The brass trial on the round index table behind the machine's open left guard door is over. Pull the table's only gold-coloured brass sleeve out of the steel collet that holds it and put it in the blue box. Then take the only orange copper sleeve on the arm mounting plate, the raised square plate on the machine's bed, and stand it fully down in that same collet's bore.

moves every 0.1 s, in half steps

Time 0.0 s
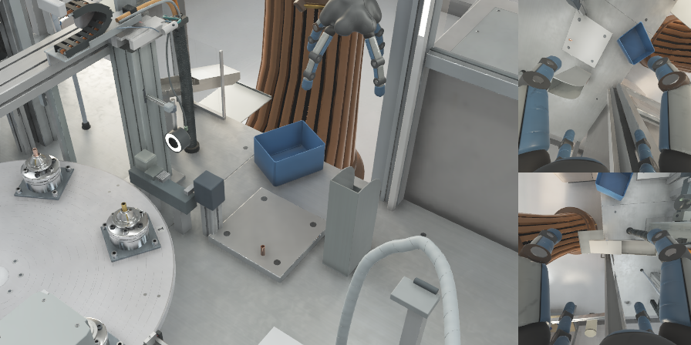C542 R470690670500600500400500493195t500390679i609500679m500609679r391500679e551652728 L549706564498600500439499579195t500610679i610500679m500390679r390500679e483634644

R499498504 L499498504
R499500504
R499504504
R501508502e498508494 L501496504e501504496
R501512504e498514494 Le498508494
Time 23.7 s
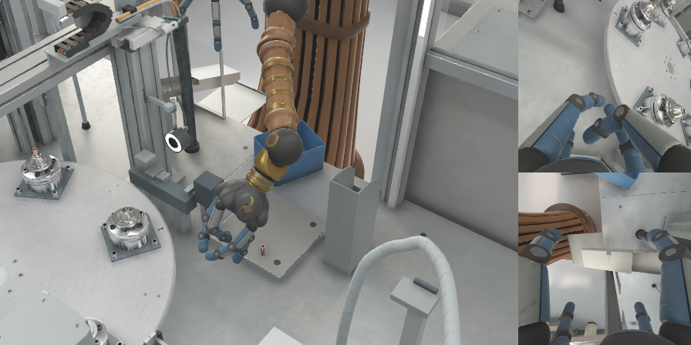C542 R470740670500600500400500493195t500390679i609500679m500609679r391500679e551702728 L472776489441570459443429459058t500468631i512500679m500390679r488500679e518695618

hold
hold
hold
hold
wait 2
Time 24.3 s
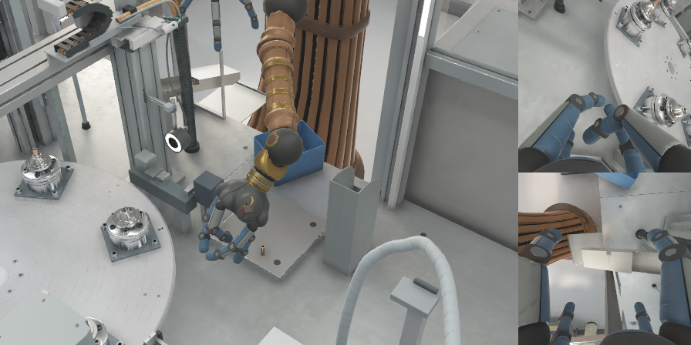C542 R470740670500600500400500493195t500390679i609500679m500609679r391500679e551702728 L473776489442570459443429459058t500468631i512500679m500390679r488500679e518695619

hold
Lt500507513i503500501m500498499r497500501
Li503500500m500508502r497500500
Lt500507513i503500500m500508503r497500500
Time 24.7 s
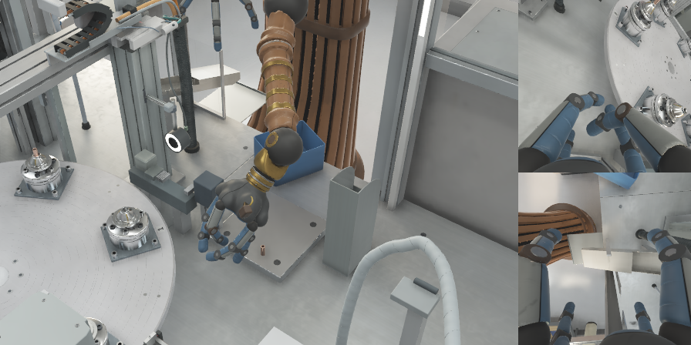C542 R470740670500600500400500493195t500390679i609500679m500609679r391500679e551702728 L473776489442570459443429459061t500474643i514500679m500393680r486500679e518695619

Lt500509513i508500504m500508503r492500504
Lt500509512i508500503m500508502r492500503
Lt500510512i508500503m500508502r492500503
Lt500511511i508500503m500508502r492500503
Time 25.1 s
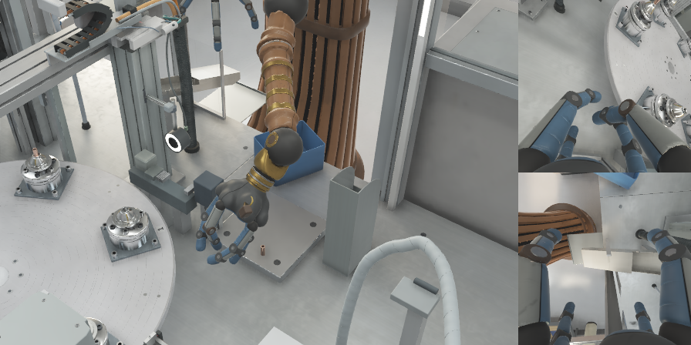C542 R470740670500600500400500493195t500390679i609500679m500609679r391500679e551702728 L473776489442570459443429459063t500485658i523500682m500403682r477500682e518695619

Lt500511510i508500503m500508502r492500503
Lt500507506i508500503m500508502r492500503
Lt500505502i508500502m500508501r492500502
Lt500505502i508500502m500508501r492500502
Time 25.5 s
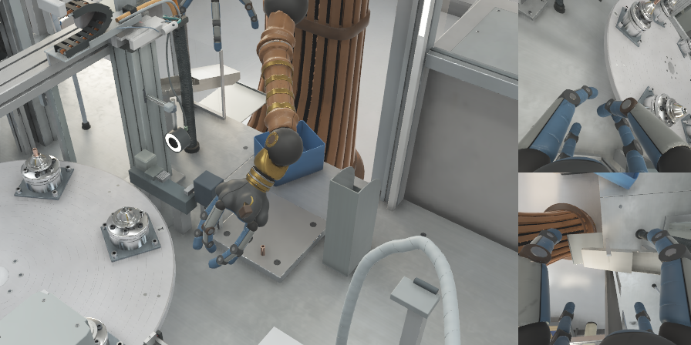C542 R470740670500600500400500493195t500390679i609500679m500609679r391500679e551702728 L473776489442570459443429459063t500495665i533500686m500413684r468500686e518695619

Lt500505502i508500502m500508501r492500502
Lt500505502i508500502m500508501r492500502
Lt500505502i508500502m500508501r492500502
Lt500505502i508500502m500508501r492500502
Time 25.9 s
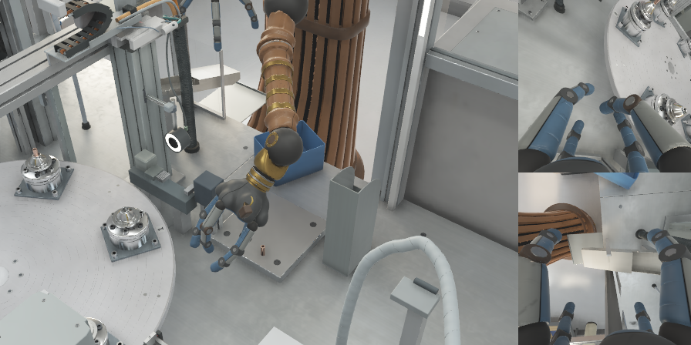C542 R470740670500600500400500493195t500390679i609500679m500609679r391500679e551702728 L473776489442570459443429459060t500502668i542500688m500422686r458500688e518695619

L500496506t500505502i509500502m500508501r491500502
Lt500505502i509500501m500508500r491500501
Lt500505502i509500501m500508500r491500501
Lt500505502i509500501m500508500r491500501
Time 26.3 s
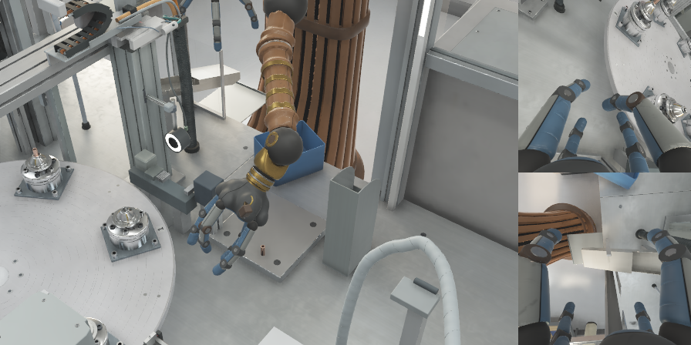C542 R470740670500600500400500493195t500390679i609500679m500609679r391500679e551702728 L473776490442570459443429459057t500508671i553500690m500431686r447500690e517695619

Lt500505502i509500501m500508500r491500501
Lt500505501i509500500m500508499r491500500
Re498504492 L501502504t500505501i508500500m500508499r492500500e506498490
Re497508488 L499508504i508500500m500508499r492500500e506504490
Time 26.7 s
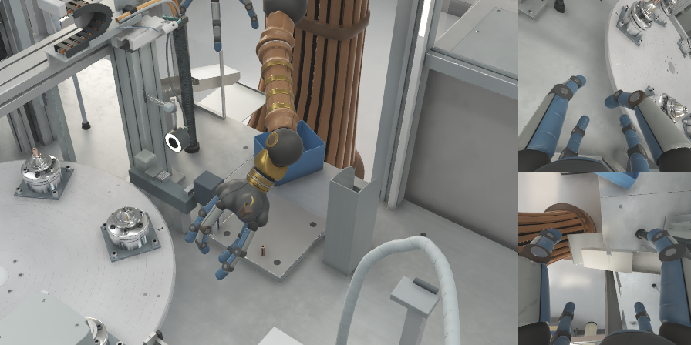C542 R470740670500600500400500493195t500390679i609500679m500609679r391500679e551702728 L473777490442570459443429459054t500514672i563500691m500441685r437500690e517695619

R499496502e498512484 L499514504t500501500i508500500m500508499r491500500e508514492
Re497514482 L499520504i507500500m500508499r492500500e508520492
Re499518482 L501526504t500499499i506500499m500508498r494500499e508526492
Re498522480 L501528504t500498498i505500499m500508498r495500499e508530492
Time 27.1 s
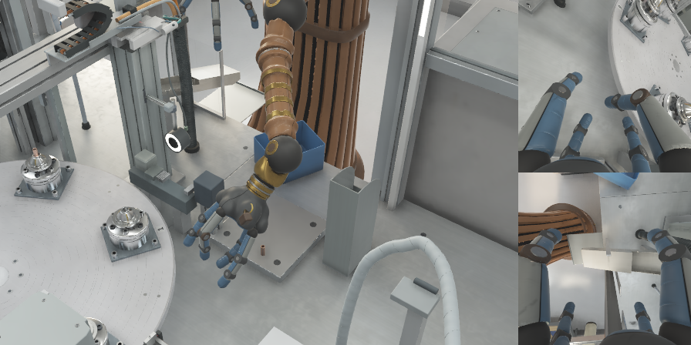C542 R470740670500600500400500493195t500390679i609500679m500609679r391500679e551706726 L473783490442570459443429459044t500514672i571500690m500451684r429500690e517700619

Re499522475 L501532504t500503504i505500499m500508498r495500499e508534492
Re503516472 L499536504t500501502i507500499m500508498r493500499e508536492
Re507508471 L499538504t500501503i507500499m500508498r493500499e508536492
Re511502472 L499538504t500503503i507500499m500508498r493500499e510536491
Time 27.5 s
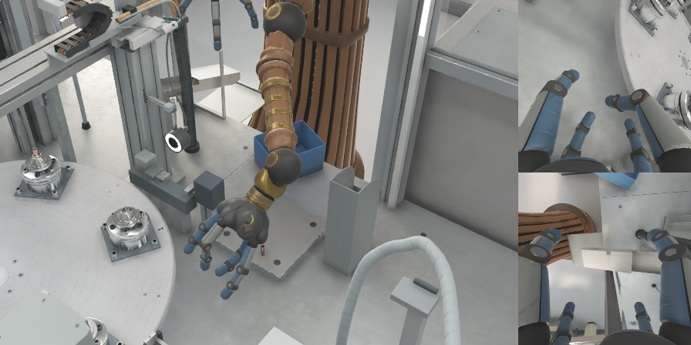C542 R470740670501600500400501493195t500390679i609500679m500609679r391500679e552709721 L472791490442570459443429459035t500515675i579500689m500460681r421500689e517709619

Re509502473 L501536504t500503503i507500499m500508498r493500499e510536491
R501500504e508504475 L501536504t500504503i507500499m500508497r493500499e510536491
Re508504475 L501534504i506500499m500508498r494500499e508536492
Re506506476 L499530504i505500499m500508497r495500499e506536492
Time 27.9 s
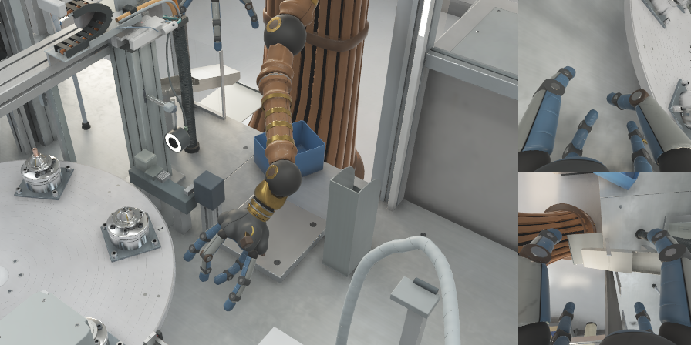C542 R470740670501600500400500493195t500390679i609500679m500609679r391500679e555710716 L473800490441570459443429459030t500519679i586500688m500469678r414500688e517717619

Re502506479 L499526504i505500499m500507497r495500499e506530492
Re501504483 L499522504i504500499m500507497r496500499e508522492
Re502502485 L499516504i504500498m500507496r496500498e508516492
R499502502 L501512504i504500498m500507496r496500498e510512491
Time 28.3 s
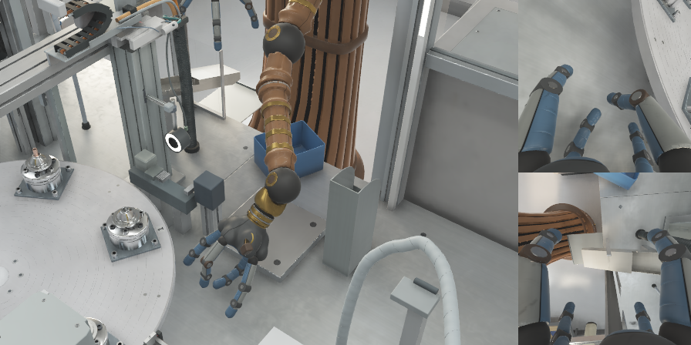C542 R470740670500600500400500493195t500390679i609500679m500609679r391500679e556711713 L472805490441570459443429459022t500520679i590500686m500478674r409500686e517724619

R499502502 Li505500498m500507496r495500498e510504491
Li508500498m500507496r492500498
L499498504i508500498m500507496r492500498
L499498504i507500498m500507496r493500498
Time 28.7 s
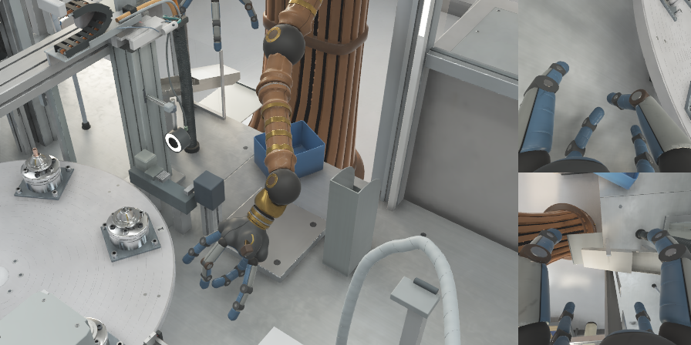C542 R470740670500600500400500493195t500390679i609500679m500609679r391500679e556711713 L473806490442570459443429459014t500520679i599500684m500486669r401500684e517724619

Li506500498m500507496r494500498
Li505500498m500506496r495500498
Li505500498m500506495r495500498
Li505500498m500506495r495500498
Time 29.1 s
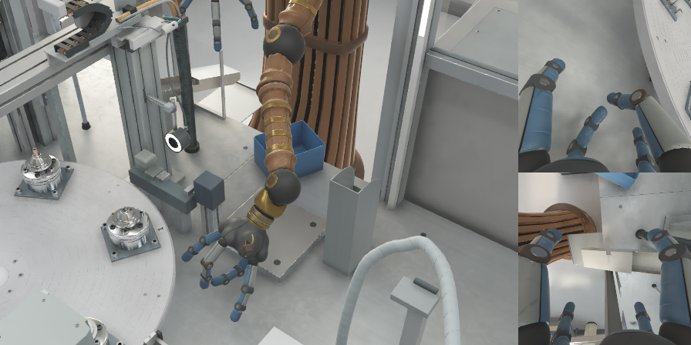C542 R470740670500600500400500493195t500390679i609500679m500609679r391500679e556712713 L473806490442570459443429459006t500520679i605500682m500494664r395500682e517724619

Li505500498m500506495r495500498
Li505500498m500506495r495500498
Li505500498m500506495r495500498
Lt500499500i505500498m500506495r495500498
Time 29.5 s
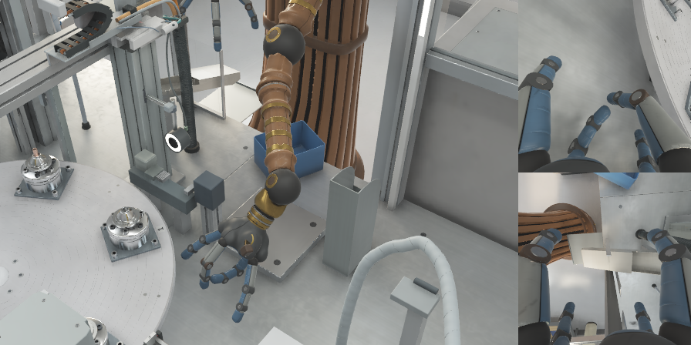C542 R470740670500600500400500493195t500390679i609500679m500609679r391500679e556712713 L473806490442570459443429459000t500520679i611500679m500501658r389500679e517724619

Lt500497498i505500498m500506495r496500498
Lt500498498i504500498m500505495r496500498
Li503500498m500505495r497500498
Lt500499499i503500498m500505495r496500498
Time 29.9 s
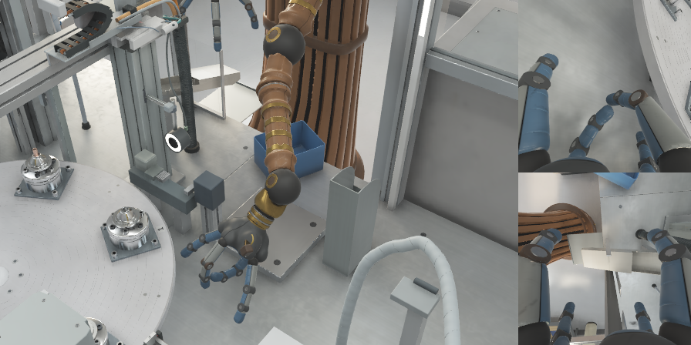C542 R470740670500600500400500493195t500390679i609500679m500609679r391500679e556712713 L473806490442570459443429459000t500517677i615500677m500507652r385500677e517724619

Lt500499499i504500498m500505495r496500498
Li505500497m500505494r495500497
Lt500500499i505500497m500505494
Li505500497m500505494r496500497
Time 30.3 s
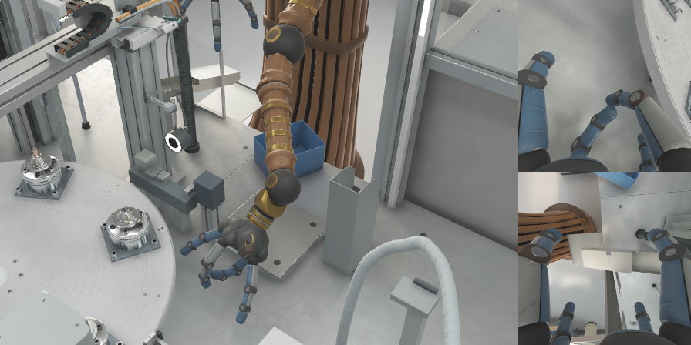C542 R470740670500600500400500493195t500390679i609500679m500609679r391500679e556712713 L473806490442570459443429459000t500517676i620500674m500513646r380500674e517724619

Li506500497m500504494r495500497
Lt500500499i506500497m500504494r494500497
Lt500499499i505500497m500504494r494500496
Lt500499499m500504494r495500497
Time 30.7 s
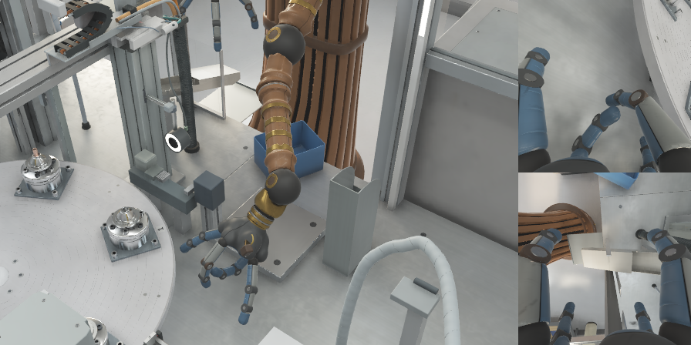C542 R470740670500600500400500493195t500390679i609500679m500609679r391500679e556712713 L473806490442570459443429459000t500516675i627500671m500518639r373500670e517724619

Lt500499499i503500498m500504494r496500497
Lt500499499i504500498m500504494r494500497
Lt500499499i504500498m500503494r495500497
Lt500499499i503500498m500503494r496500497
